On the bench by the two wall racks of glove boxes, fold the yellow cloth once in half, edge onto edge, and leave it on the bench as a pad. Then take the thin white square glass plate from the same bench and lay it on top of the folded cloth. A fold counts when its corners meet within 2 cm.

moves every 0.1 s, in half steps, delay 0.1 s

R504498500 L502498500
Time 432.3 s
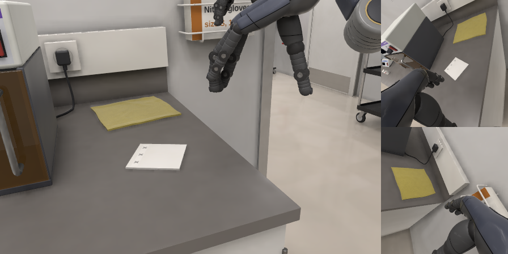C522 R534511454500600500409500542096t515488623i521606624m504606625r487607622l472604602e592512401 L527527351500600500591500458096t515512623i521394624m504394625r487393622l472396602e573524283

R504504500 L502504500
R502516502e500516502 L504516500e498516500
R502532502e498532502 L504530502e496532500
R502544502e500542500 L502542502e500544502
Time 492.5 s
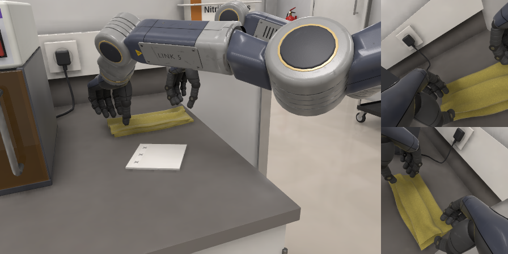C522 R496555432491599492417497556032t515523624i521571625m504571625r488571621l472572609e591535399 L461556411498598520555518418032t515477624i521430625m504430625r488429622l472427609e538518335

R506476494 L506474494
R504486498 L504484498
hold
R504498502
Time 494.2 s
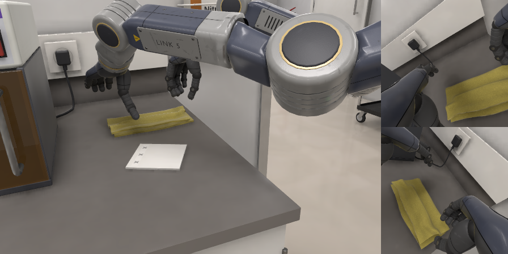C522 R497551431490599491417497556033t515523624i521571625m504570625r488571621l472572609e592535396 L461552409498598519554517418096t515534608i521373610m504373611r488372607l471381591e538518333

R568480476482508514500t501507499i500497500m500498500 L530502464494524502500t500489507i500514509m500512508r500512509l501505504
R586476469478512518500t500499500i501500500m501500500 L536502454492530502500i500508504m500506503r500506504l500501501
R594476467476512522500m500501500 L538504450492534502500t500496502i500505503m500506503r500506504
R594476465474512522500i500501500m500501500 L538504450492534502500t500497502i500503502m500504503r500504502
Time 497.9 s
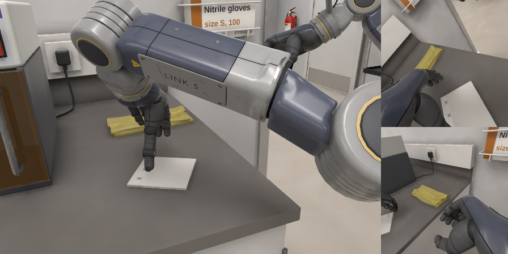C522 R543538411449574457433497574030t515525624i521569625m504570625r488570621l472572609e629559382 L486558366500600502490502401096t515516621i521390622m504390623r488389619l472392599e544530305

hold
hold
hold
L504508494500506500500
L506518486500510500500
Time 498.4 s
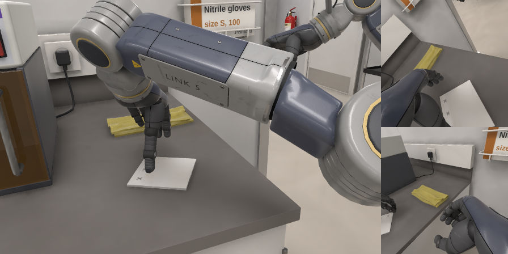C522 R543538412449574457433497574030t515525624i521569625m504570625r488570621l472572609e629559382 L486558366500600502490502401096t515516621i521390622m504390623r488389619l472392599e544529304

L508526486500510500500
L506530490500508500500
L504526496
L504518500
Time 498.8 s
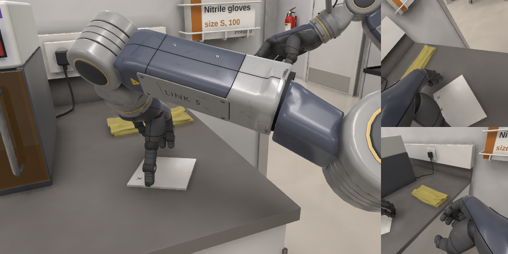C522 R543538411449574457433497574030t515525624i521569625m504570625r488570621l472572609e629559382 L487564363501600502483502402096t515516621i521390622m504390623r488389619l472392599e545532304

L504510502
hold
L502498500
hold
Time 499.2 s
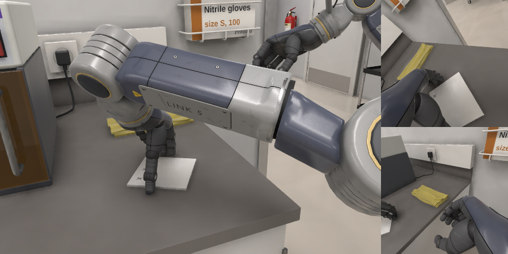C522 R543538412449574457433497574030t515525624i521569625m504570625r488570621l472572609e629559382 L487566363501600502483502402096t515517621i521390622m504390623r488389619l472392599e545532304

hold
hold
Lt501499500
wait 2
Lt500496502i500506502m500505502r500505502l500507504
hold
Lt500496502i500504502l500505503
Lt500495502m500505501r500503501l499500500
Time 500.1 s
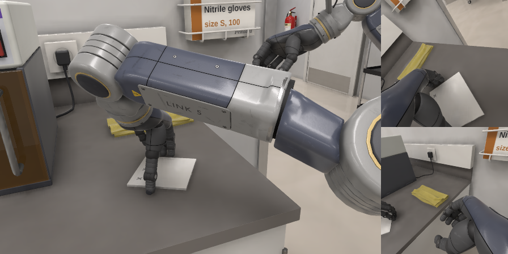C522 R543538411449574457433497574030t515525624i521569625m504570625r488570621l472572609e629559382 L487566363500600502483502402096t515514622i521395624m504393624r488393621l472398603e545532304

Li500501501r500504500l500499500
Lt500495502i500503501r500503500
Lt500498501i500499500m500502501l500501501
Lt500492502i500502501m500504501
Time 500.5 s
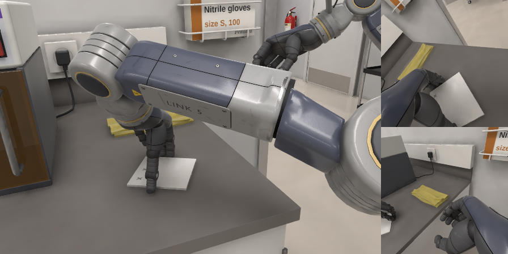C522 R543538411449574457433497574030t515525624i521569625m504570625r488570621l472572609e629559382 L487565363500600502483503402096t515512623i521397625m504395625r488397621l472397603e545532304

L502502502t500487503i500505501m500506500
Lt500487503i500506502m500506500
Lt500492502m500505500r500507500l501505503
Lt500499500i499500500m500502500
L502502502
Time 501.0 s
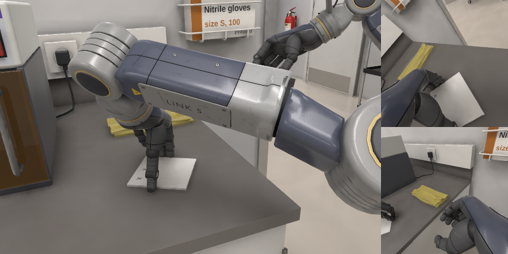C522 R543538411449574457433497574030t515525624i521569625m504570625r488570621l472572609e629559382 L487565363500600502483502401095t515508624i521398626m504398625r488401621l472401605e545532304

hold
L502502500
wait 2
R502502502492504498500 L514502506500494500500
R502508502484508496500 L526502512500486500500
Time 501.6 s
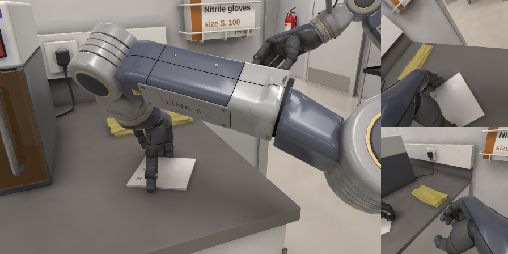C522 R543538412449574456433498574030t515525624i521569625m504570625r488570621l472572609e629559382 L487565363500600502483502401096t515510623i520399626m504399625r488404621l473403606e546533304

R504514500478512492500 L542502518500478500500
R506516500472514492500 L552502524500472500500
R504516502470516492500 L558502528500470500500
R504518502468516490500 L558502530500470500500
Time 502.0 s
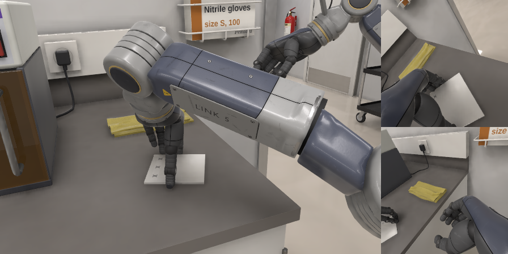C522 R543541411448568448441516579030t515525624i521569625m504570625r488570621l472572609e628557379 L496565368500600503501503400096t514510623i520399626m504399625r488404621l473403606e553542300

R504520502468514490500e490480480 L556502530500470500500e536536488
R504520500468514490500 L556502528500470498500
R504518500470516490500 L556504526500470498500
R504518502470516492500 L550504524500472500500
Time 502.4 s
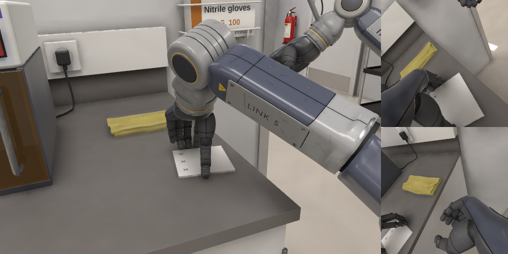C522 R544545411447558439452539579030t515525624i521569625m504570625r488570621l472572609e626553376 L507565373499600502523502403096t514510623i520399626m504399625r488404621l473403606e561550299

R504518502468516492500 L542502522500478500500
R504518500468516490500 L536502518500484498500
R504520500470516490500 L532504516
R504520500470516490500 L530502516
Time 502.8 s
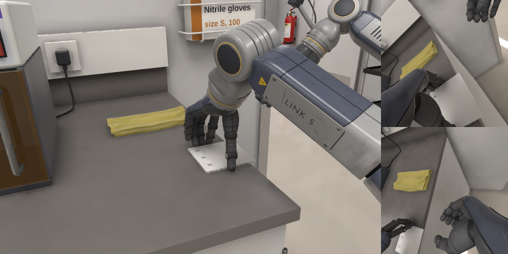C522 R544549411442547433465560572030t515525624i521569625m504570625r488570621l472572609e624550373 L515565377499600502537503407096t514510623i520399626m504399625r488404621l473403606e565554300

R504518500470516490500 L522502510
R504518500468516492500
R506520500468514492500
R506518500470514490500
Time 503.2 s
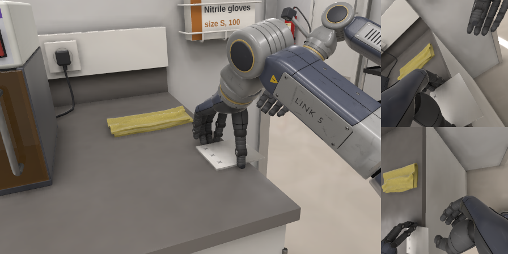C522 R544553410437534430478578558030t515525624i521569625m504570625r488570621l472572609e622546370 L518565379499600502537503407096t514510623i520399626m504399625r488404621l473403606e566554300

R504518500470516490500
R504518498468516490500
R504518498468516492500
R504518500470516492500
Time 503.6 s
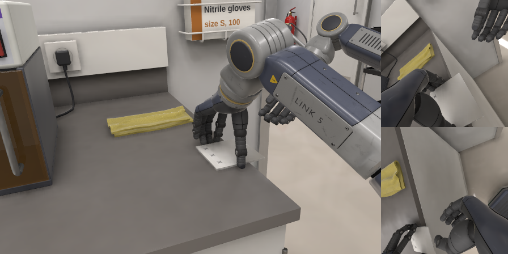C522 R544556410431523431490591540030t515525624i521569625m504570625r488570621l472572609e619542368 L518565379499600502537503407096t514510623i520399626m504399625r488404621l473403606e566554300

R506518500472514492500
R506516500474512492500
R504512498478510492500
R504510498484508494500
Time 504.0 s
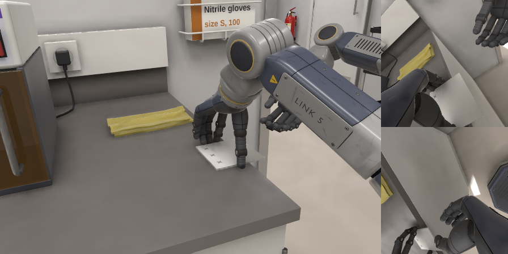C522 R545560410425513435499598521030t515525624i521569625m504570625r488570621l472572609e617538367 L518565379499600502537503407096t514510623i520399626m504399625r488404621l473403606e566554300

R502506500492504498500
hold
R502498502500500500500
hold
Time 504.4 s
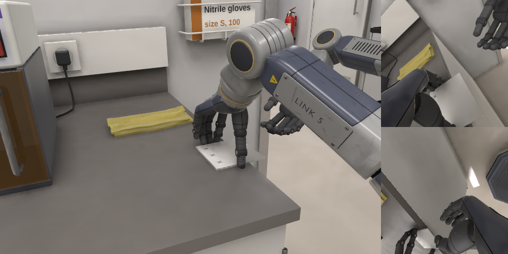C522 R545561409423511437501599515030t515525624i521569625m504570625r488570621l472572609e616537367 L518565379499600502537503407096t514510623i520399626m504399625r488404621l473403606e566554300

L504502502500498500500
hold
L504500502t501499501
L504498502t501500500m499500500
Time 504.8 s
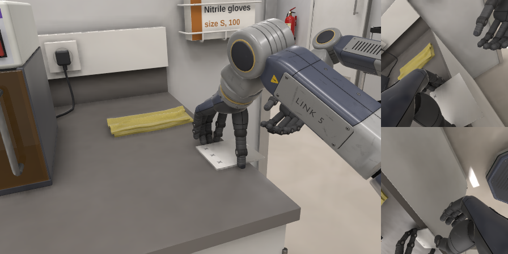C522 R545561409423511437501599515030t515525624i521569625m504570625r488570621l472572609e616537367 L518565379499600502538503408096t513510623i520399626m504399625r488404621l473403606e566554300

L504492502t500501500i500498500m500498500r500498500l500499499
L504488502t500503499i500497499m500497500r500497500l500498499
L500478500t500505499i500494498m500493500r500493500l500494497
L496468498t501509496i500489495m500490497r500485497l500491495
